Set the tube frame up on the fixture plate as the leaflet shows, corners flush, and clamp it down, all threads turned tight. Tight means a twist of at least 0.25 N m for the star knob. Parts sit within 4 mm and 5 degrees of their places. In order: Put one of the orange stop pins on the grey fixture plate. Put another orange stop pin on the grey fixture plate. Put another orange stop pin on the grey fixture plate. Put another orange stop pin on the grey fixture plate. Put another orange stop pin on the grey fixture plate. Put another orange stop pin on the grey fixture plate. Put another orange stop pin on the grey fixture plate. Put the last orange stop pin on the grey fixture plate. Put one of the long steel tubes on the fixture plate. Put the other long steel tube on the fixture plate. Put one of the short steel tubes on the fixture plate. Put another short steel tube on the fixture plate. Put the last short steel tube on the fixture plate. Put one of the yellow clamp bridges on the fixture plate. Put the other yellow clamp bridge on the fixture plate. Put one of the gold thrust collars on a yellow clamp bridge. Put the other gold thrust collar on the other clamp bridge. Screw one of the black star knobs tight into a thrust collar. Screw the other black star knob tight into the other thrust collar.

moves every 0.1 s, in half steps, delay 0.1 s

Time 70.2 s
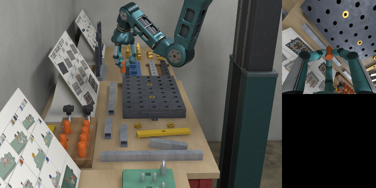C522 R482617635500600499541499409018t500483651i515509651m485509651e538592587

R515528607500528500500
R516544603500524500500
R511554570502516501500
R505552535503508499500
R501534510
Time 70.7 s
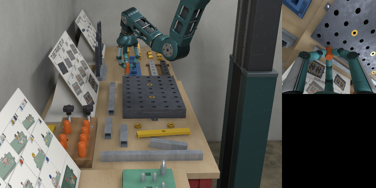C522 R485627658500600499523499403018t500483651i515509651m485509651e534589597

hold
R499498497502500501500
R500498500
hold
R502512501
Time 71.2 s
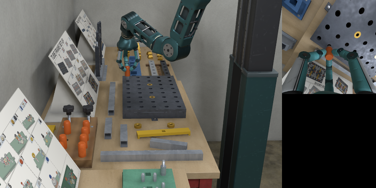C522 R485630659500600500522500403018t500483651i515509651m485509651e534589597

R503524499501500503500
R501532498
R501530498
R500518500
hold
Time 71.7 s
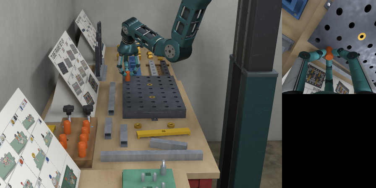C522 R486636659499600500522500403018t500483651i515509651m485509651e536590595

hold
R500500500
Rt500513494i484490491m516490491
R500502500t500505498i494497497m506496497
Rt500499500i501500500m499500500
Rt500499500
R500502500t500498500i501501500m499501500
R500498500t500498500i502501500m498501500
R500492500t500494500i505503500m495503500
R500470500t500493500i506503500m494503500
